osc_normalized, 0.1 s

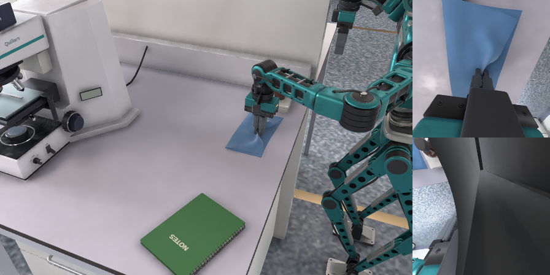R 278 55 209, 0 0 -100, 0 -100 0, 94. L 458 374 15, 0 0 -100, -99 11 0, 6. Camera 241 1327 716, 31 -73 -60, -92 -39 -1

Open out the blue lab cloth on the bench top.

[0.000, 0.000, 0.000, 0.000, 0.000, 0.000, -1.00, 0.001, -0.004, 0.000, -0.001, 0.004, -0.001, 0.97]
